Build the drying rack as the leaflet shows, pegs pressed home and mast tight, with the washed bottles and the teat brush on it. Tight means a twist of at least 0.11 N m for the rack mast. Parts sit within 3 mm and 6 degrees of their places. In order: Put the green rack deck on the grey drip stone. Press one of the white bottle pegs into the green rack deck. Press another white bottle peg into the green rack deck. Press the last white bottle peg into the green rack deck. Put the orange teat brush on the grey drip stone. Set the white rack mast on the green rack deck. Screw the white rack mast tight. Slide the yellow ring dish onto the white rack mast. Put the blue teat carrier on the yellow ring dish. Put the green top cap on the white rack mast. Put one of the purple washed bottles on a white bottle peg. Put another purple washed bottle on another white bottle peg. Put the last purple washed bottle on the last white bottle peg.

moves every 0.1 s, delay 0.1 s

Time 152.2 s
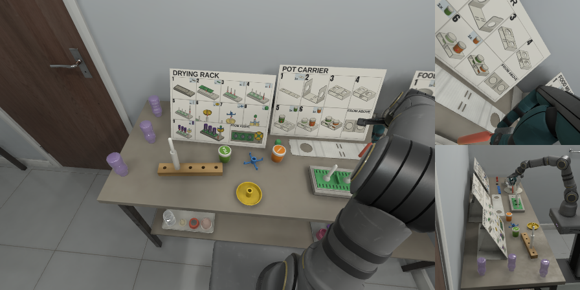C550 R626615352519598490546500589003t513527604i513546606m505538554e554551280 E505550

R550508468500506500500
R550509467500506500500
R550508467500506500500
R549510467500506499500
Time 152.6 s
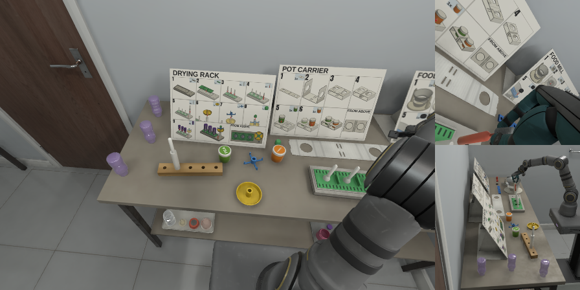C550 R644618340518598488553501585003t513527604i513546606m505538554e560552281 E505550

R544513469500506499500
R537518473500505499500
R525524480e516511503
R514529487
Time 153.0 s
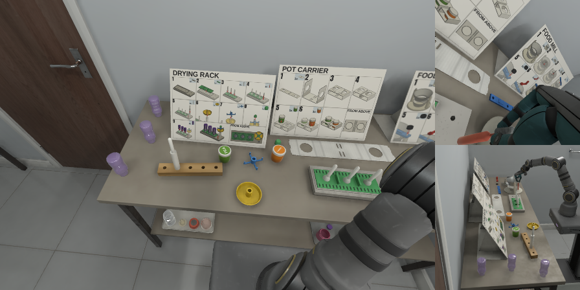C550 R656623331518598487557500582002t513527604i513546606m505538554e568556282 E505550

R506529492
R502526495
R500520497
R499514499
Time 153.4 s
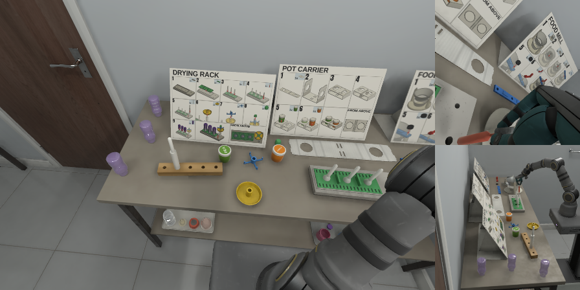C550 R657632329518598487558500582002t513527604i513546606m505538554e570558282 E505550

R500508499
hold
hold
hold
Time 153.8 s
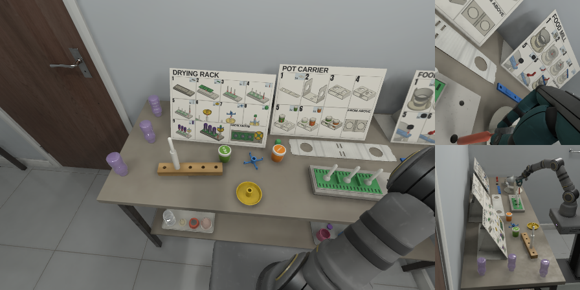C550 R657634329518598487558500582002t513527604i513546606m505538554e571558282 E505550

hold
Rt500508498i502491497
R499500501
R498500501
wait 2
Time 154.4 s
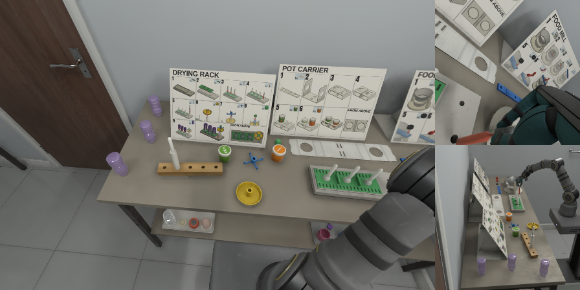C550 R657634329518598487558500582002t512527604i514546606m505538554e571558282 E505550

hold
R500501500501500500500
R500502500
R500504500502500499500
